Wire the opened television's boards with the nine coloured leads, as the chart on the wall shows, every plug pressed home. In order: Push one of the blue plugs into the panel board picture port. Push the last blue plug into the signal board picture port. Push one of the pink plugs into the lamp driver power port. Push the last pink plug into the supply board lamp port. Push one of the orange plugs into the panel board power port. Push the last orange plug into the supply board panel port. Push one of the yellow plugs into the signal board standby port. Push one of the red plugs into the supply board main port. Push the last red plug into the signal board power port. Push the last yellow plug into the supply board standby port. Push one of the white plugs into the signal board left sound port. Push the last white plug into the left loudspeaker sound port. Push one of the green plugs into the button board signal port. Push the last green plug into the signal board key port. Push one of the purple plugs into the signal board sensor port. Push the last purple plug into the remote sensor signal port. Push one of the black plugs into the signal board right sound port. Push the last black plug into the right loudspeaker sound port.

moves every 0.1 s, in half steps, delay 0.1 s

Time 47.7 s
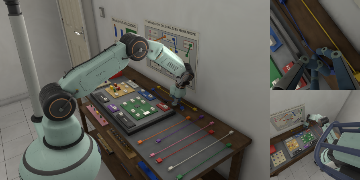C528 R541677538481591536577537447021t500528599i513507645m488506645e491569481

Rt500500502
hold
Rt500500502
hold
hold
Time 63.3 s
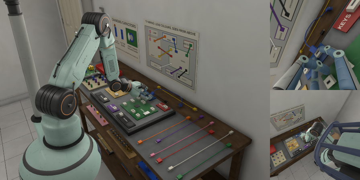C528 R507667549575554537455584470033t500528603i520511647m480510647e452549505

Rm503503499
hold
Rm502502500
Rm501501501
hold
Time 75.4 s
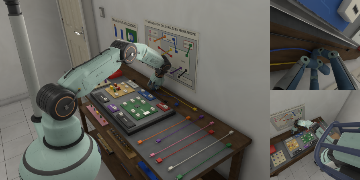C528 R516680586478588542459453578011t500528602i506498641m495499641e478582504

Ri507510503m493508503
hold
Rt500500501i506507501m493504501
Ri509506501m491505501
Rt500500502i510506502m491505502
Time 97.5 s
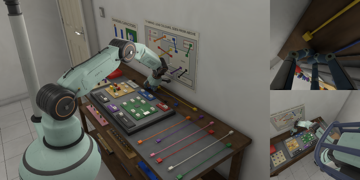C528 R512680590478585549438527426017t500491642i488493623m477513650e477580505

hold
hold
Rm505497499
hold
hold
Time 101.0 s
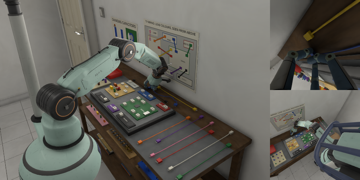C528 R512680590478585548438526426022t500485647i488493623m477514651e477580505

Rt500500499m514491494
Rt500504497m514491493
Rt500508495m513489493
Rt500512494m512488493
Rt500515493m510486492
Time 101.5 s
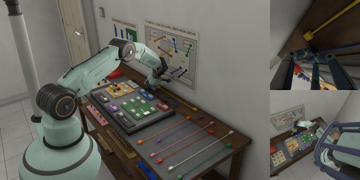C528 R512680590478585548438527426017t500481647i488493623m488510647e477580505

Rt500518492
hold
hold
hold
R500500500
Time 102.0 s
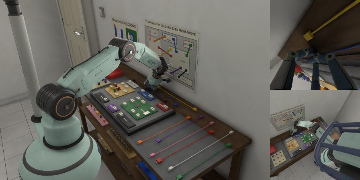C528 R512680590478585548438526426015t500486646i488493623m485512648e477580505

Rt500509499
Rt500515495
Rt500516494
hold
hold
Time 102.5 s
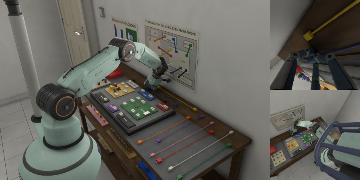C528 R512680590478585548438526426015t500488648i488493623m484513648e477580505

hold
Rm515483490
hold
hold
hold
R500494500
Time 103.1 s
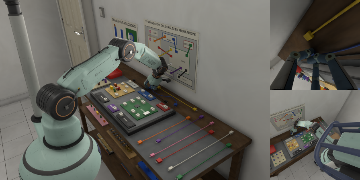C528 R512680590478585548438526426015t500489647i488493623m483513649e477580505

R500488500
R500484500
R500482500
hold
R500496500
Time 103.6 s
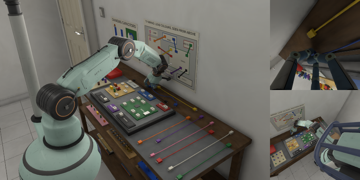C528 R512676590478585549438527426015t500489647i488493623m483513649e476578504

hold
hold
Ri495497491
hold
Ri495498491
Ri498499493
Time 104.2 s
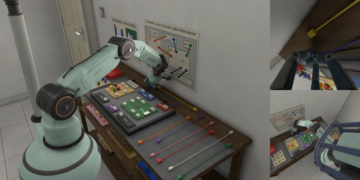C528 R512676590478585548438527426018t500489647i485491617m483513649e476577504

Ri499500494
Ri499500494
hold
hold
hold
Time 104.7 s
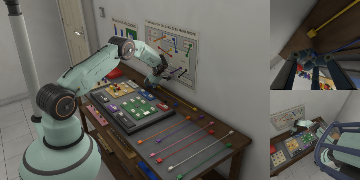C528 R512676590478585548438526426019t500489647i483490608m483513649e476577504

hold
hold
hold
R500478500
R499452498504498495500
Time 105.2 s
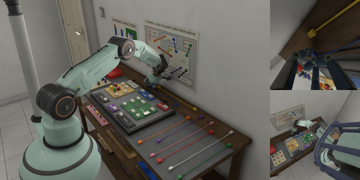C528 R512676590478585548438526426020t500489647i482490608m483513649e476577504

R498436494506490478500
R497430490509480461500
R498430480510474449500
R498434470506470444500
R499442464502470442500
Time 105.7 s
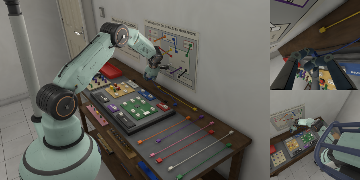C528 R512659588494585553458546421020t500489647i482490608m483513649e469558499

R501450464499470441500
R503458463493470443500
R503466460491472443500
R500478470492478459500
R500488480493486473500
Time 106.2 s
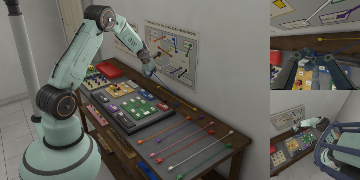C528 R513646578525580554510553416020t500489647i482490608m483514649e458539491

R503492483492490479500
R501492482493490480500
R501490484496490481500
R502490479491488474500
R500492463483482460500
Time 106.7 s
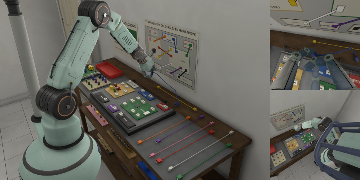C528 R514643573536577553530544415020t500489647i482490608m483514649e455534488

R499496451474478450500
R495512449468476449500
R493528456466474450500
R488542467463472453500
R487552475462474458500
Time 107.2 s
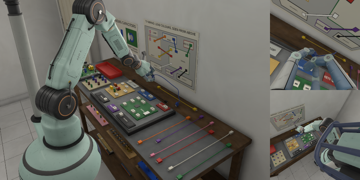C528 R514644561557568546561503421020t500489647i482490608m483514649e450532487

R486556481463476463500
R489554485469480471500
R493550490477486482500
R496538495486494491500
R499518498
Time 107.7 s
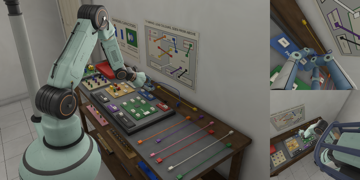C528 R511658556568561540570461441019t500489647i482490608m483514649e452541497

hold
R500500500500500500500
hold
R495500496
R483502487498498501500
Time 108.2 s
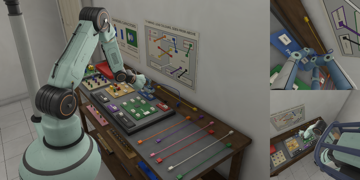C528 R511660555569561538570458442019t500489647i482490608m483514649e452542499

R476504480496496501500
R476506480493496500500
R482508486494496502500
R495508494
R505510496
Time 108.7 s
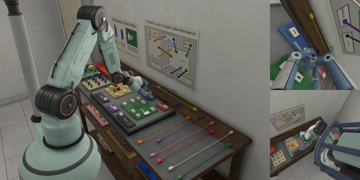C528 R505662551567563538572456446019t500489647i482490608m483514649e451541498

R506510495
R505508496
R506508498
R506508498
R502508499
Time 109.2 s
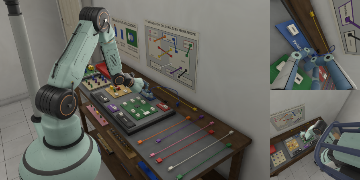C528 R507664550567563538572456446019t500489647i482490608m483514649e452542499

R500510500
R500510500
R500510500
hold
hold
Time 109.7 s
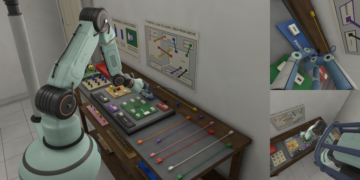C528 R507665550567563538572456446019t500491646i482490608m484515648e452543500

hold
hold
R503512500
R503514500
R504516499
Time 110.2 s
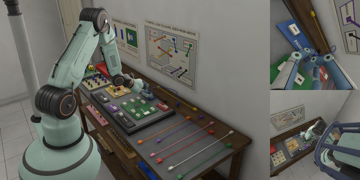C528 R506665550567563538572456446019t500491646i482490608m484516648e452543500

R506516501
R504514499i500500497
hold
hold
R504512499
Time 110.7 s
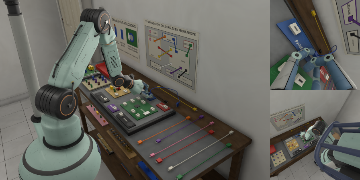C528 R507666550567563538572456446019t500491646i482490605m485516648e453545501

R504514499
hold
hold
R504504499
R505496496
hold
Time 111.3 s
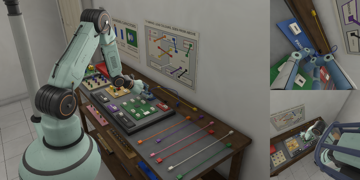C528 R507666550567563538572456446019t500491646i482490605m485516648e453545501

hold
hold
Rt500490501m493503500
Rt500489501m491500499
Rt500489501m490498499
Rt500489501m492499499
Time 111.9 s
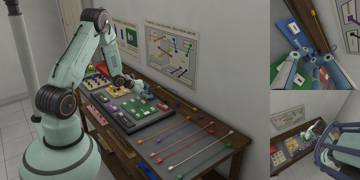C528 R507666550567564538572456446025t500483648i482490605m481515647e453544500

Rt500489500m499500500
Rt500490500
Rt500497499m503500500
Rt500502499
Rt500504498
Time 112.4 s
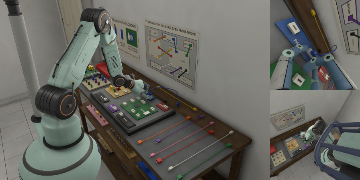C528 R507666550567564538572456446036t500470647i482490605m477514647e453544500

Rt500504498
Rt500503498
Rt500503498
R499496498t500503498
R489482488500498500500t500503498
R478466479502498499500t500503498
R471450477508504501500t500503498
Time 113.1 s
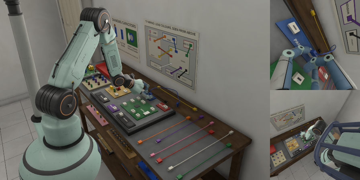C528 R507665550567564538572456446031t500476644i482490605m477514647e452542499

R469442481514514505500t500503498
R475448486524530510500t500503498
R483460487535544514500t500502498
R488468487539550516500
R493472483539550516500
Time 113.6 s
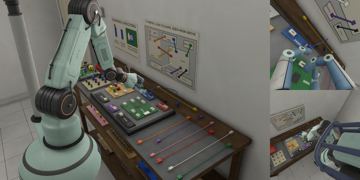C528 R499651544571561536562473426028t500481640i482490605m477514647e444532491

R494476482538550515500
R496480481535550514500
R497482482537550513500
R501484482538552512500
R503486480538552512500
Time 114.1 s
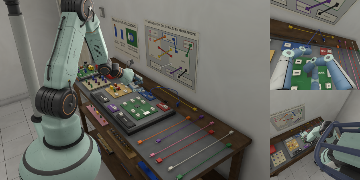C528 R498644538576561523520512403028t500482640i482490605m477514647e439528488

R503488480535552511500
R506490481537552510500
R507492483536552509500
R509492481536554509500
R510492483536554506500
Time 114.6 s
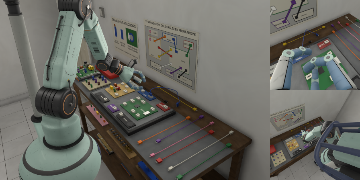C528 R499641533577563508474543413028t500482640i482490605m477514647e438526486

R510494483535552504500
R510494483536554506500
R513494483536554506500
R514494485534554503500
R514496485534556503500
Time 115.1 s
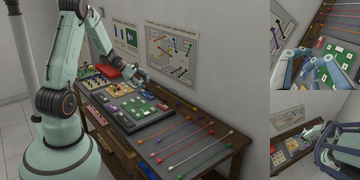C528 R502639527573568491434565462028t500482640i482490605m477514647e439526485

R512498486532554504500
R515498487532554504500
R516498488533556501500
R517498485530558500500
R517500485530556500500
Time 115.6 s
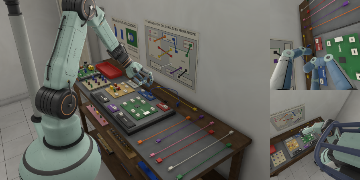C528 R506639523562575478429566523028t500482640i482490605m477514647e442527485

R518502487530556500500
R518502487530558500500
R519502489528558502500
R522504489527558500500
R522506489527560500500
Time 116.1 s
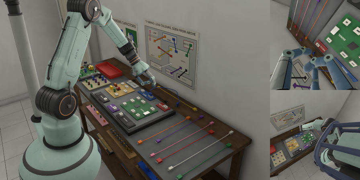C528 R510639519547583470456551574028t500482640i482490605m477514647e447528484

R522506489526558501500
R525506490526560501500
R526506491523560501500
R526508491523562501500
R526512491521560502500
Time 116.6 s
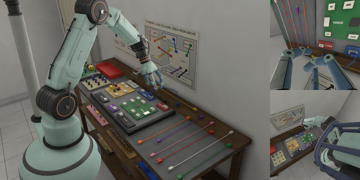C528 R516641516528591469507530595028t500482640i482490605m477514647e455531482

R527512493521558502500
R528512494520556503500
R526514496514546502500
R525512497511534502500
R514508499506518501500
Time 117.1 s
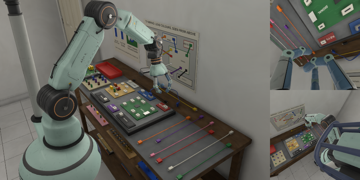C528 R523645515511596476556514582028t500482640i482490605m477514647e463535481

hold
R500500500
hold
Rt500507499i503501508m506496500
Ri504502509
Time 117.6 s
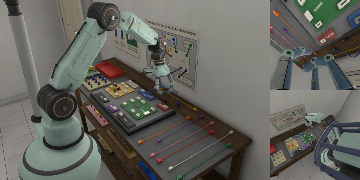C528 R525646515509597477562512577028t500482640i482490605m477514647e465536481

Ri504502509
Rt500502500i503501507
Ri501501506
Ri501500506
Ri501501505
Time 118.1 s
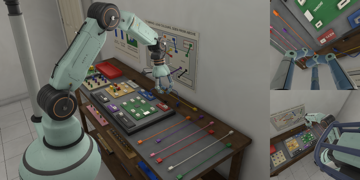C528 R525646515509597477562512577015t500488639i487492617m483510647e465536481

Ri501501505
hold
hold
R511486509505504496500t500501499
R524476522510512493500
R536500533511530495500
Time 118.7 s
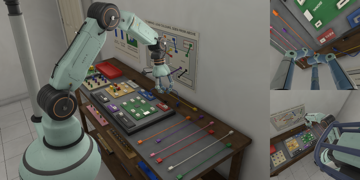C528 R526644516510597479563511577014t500488639i488493623m483510647e465536480

R547532540513544498500
R552546544514552499500
R549546541514556499500
R545546539514558499500
R545546539516558501500
